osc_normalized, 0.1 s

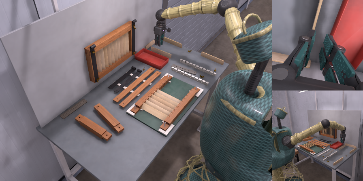R 875 -463 99, -1 4 -100, -7 100 4, 20. Base. Camera -73 884 1127, 48 -54 -69, -75 -66 0

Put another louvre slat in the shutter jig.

[0.023, -0.020, -0.003, -0.011, -0.002, 0.000, 0.64, 0.000, 0.000, 0.000]
